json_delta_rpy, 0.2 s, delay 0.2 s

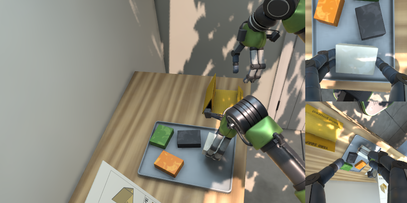R 540 0 232, -6 36 -93, -91 36 20, 52, tips 0 -34 145, 12 34 147, -12 35 147. L 512 163 58, 28 27 -92, 42 -90 -14, 75, tips 0 46 145, 12 -46 147, -12 -46 146. Base. Camera 219 551 774, 59 -38 -71, -67 -73 -16

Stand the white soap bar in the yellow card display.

{"left": {"position": {"x": 17.3, "y": 7.6, "z": 20.6}, "rotation": {"roll": 14.9, "pitch": -3.5, "yaw": -10.8}, "grip": 0.48}}
